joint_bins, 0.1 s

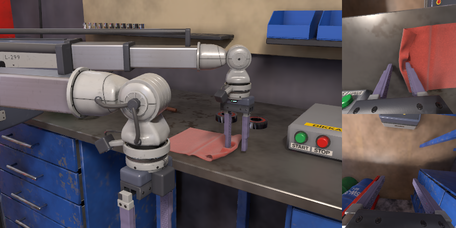R joints -17 153 157 0 -90 17, 730 37 921, 0 0 -100, 0 100 0, 80. L joints 28 134 157 1 -89 63, 670 489 921, 3 -1 -100, -100 0 -3, 37. Torso joints 671. Camera 1035 -325 1279, -56 78 -29, 81 58 -1

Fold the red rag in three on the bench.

128 128 128 128 128 128 255 128 129 129 128 128 128 149 128
